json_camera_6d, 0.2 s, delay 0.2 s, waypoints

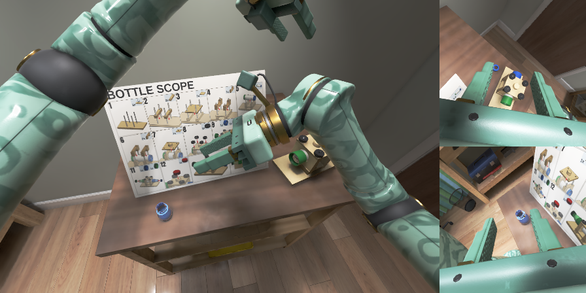R -29 21 320, -85 40 34, 9 -52 85, 47. L 153 -233 338, 73 18 66, 57 39 -73, 52. Base. Head 3 48. Camera 1222, 0 -67 -74
{"right": {"position": [-0.029, 0.021, 0.320], "rotation": [-0.516, -0.753, -0.408, 0.093, -0.523, 0.847], "gripper": 0.047}, "left": {"position": [0.153, -0.233, 0.338], "rotation": [0.393, -0.902, -0.180, 0.566, 0.392, -0.726], "gripper": 0.052}, "base": [0.000, 0.000, 0.000], "head": [0.052, 0.833]}

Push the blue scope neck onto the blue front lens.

{"right": {"position": [-0.086, 0.085, 0.356], "rotation": [-0.504, -0.574, -0.645, -0.087, -0.710, 0.699], "gripper": 0.047}, "left": {"position": [0.153, -0.233, 0.339], "rotation": [0.392, -0.901, -0.188, 0.560, 0.395, -0.728], "gripper": 0.052}, "base": [0.000, 0.000, 0.001], "head": [0.052, 0.833]}
